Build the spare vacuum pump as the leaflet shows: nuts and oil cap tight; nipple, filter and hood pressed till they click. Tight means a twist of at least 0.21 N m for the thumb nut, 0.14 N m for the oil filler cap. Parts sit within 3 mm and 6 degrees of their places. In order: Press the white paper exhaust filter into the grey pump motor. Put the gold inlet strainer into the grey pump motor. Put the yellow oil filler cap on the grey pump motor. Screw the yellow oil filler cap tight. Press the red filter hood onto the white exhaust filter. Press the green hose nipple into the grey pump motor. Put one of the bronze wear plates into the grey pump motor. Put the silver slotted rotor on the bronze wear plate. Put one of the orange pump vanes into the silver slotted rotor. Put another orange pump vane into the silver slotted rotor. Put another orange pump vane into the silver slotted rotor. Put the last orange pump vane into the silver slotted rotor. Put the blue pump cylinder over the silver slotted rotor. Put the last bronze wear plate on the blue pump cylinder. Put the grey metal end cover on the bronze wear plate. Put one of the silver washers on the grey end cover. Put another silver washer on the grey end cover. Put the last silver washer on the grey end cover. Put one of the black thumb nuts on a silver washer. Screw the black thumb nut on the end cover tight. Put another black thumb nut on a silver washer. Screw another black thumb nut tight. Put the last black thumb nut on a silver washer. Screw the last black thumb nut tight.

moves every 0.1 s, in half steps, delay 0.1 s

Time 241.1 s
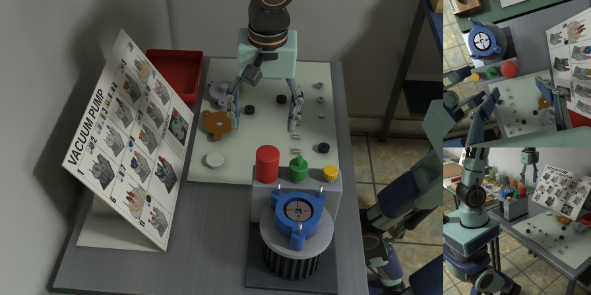C546 R513656413500600500400500509093e594553421

R464506580
R466512579
R470522577
R471532576
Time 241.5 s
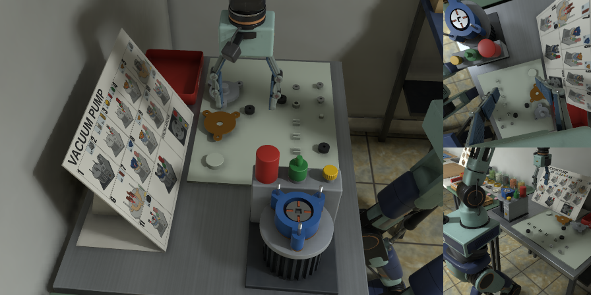C546 R506659431501600500400501509093e587557427

R472542574
R472550568
R474554563
R477554562
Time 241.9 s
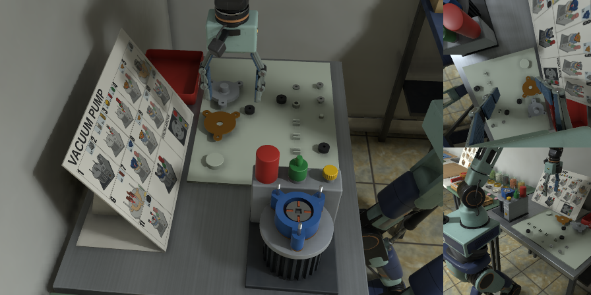C546 R500669446501600500400501509093e578563434

R477554565
R477556565
R479560561
R481566555
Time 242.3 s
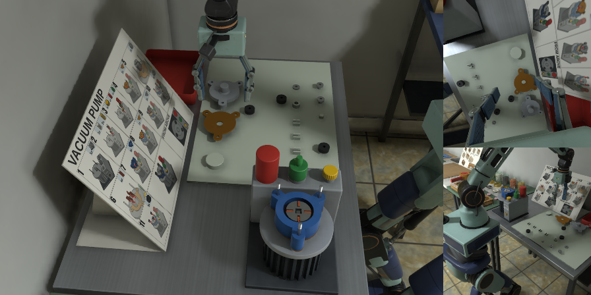C546 R495682460501600500400501509093e570571441

R486572543
R491576529
R494574516
R496566507
